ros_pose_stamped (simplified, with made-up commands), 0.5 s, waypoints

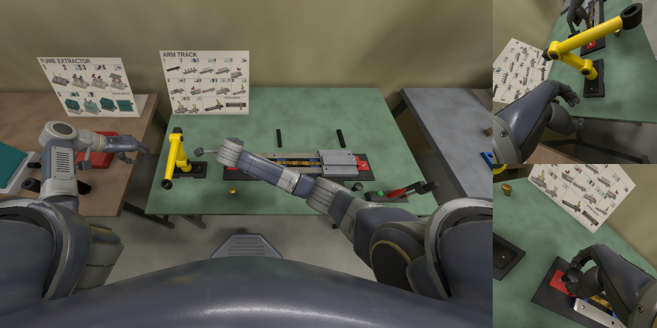R 475 70 99, -1 2 -100, 100 0 -1, 28, tips 15 25 124, 24 68 125, 6 69 125, -10 42 56, -22 42 51. L 444 430 132, -1 0 -100, -50 86 1, 32, tips 15 -23 125, 23 -70 125, 6 -70 126, -10 -40 66, -21 -39 59. Base. Head 0 62. Camera 99 4 745, 47 0 -88, 0 -100 0
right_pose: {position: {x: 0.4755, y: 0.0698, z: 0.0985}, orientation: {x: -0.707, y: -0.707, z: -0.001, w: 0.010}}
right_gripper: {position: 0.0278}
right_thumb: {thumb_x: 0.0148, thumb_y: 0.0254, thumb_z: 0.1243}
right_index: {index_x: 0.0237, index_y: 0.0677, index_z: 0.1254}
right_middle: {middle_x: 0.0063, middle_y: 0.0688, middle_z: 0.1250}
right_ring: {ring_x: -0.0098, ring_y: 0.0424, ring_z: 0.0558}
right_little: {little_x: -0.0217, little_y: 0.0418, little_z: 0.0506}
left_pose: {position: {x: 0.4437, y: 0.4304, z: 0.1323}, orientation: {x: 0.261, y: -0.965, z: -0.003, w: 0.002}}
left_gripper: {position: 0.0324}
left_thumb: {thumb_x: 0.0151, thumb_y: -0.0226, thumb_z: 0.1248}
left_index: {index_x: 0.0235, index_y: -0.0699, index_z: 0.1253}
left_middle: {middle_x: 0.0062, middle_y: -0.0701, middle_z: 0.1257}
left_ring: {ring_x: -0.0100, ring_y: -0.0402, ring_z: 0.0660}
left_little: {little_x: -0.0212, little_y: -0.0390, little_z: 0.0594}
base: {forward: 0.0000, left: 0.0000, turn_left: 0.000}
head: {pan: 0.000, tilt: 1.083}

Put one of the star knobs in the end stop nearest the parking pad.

right_pose: {position: {x: 0.4751, y: 0.0689, z: 0.0878}, orientation: {x: -0.707, y: -0.707, z: -0.005, w: 0.010}}
right_gripper: {position: 0.0132}
right_thumb: {thumb_x: 0.0186, thumb_y: 0.0514, thumb_z: 0.1154}
right_index: {index_x: 0.0218, index_y: 0.0540, index_z: 0.1216}
right_middle: {middle_x: 0.0058, middle_y: 0.0566, middle_z: 0.1204}
right_ring: {ring_x: -0.0100, ring_y: 0.0426, ring_z: 0.0556}
right_little: {little_x: -0.0211, little_y: 0.0413, little_z: 0.0509}
left_pose: {position: {x: 0.4428, y: 0.4291, z: 0.1332}, orientation: {x: 0.261, y: -0.965, z: -0.003, w: 0.002}}
left_gripper: {position: 0.0325}
left_thumb: {thumb_x: 0.0151, thumb_y: -0.0225, thumb_z: 0.1247}
left_middle: {middle_x: 0.0062, middle_y: -0.0700, middle_z: 0.1258}
left_ring: {ring_x: -0.0100, ring_y: -0.0404, ring_z: 0.0660}
left_little: {little_x: -0.0209, little_y: -0.0388, little_z: 0.0594}
base: {forward: 0.0001, left: -0.0002, turn_left: 0.000}
head: {pan: 0.001, tilt: 1.081}
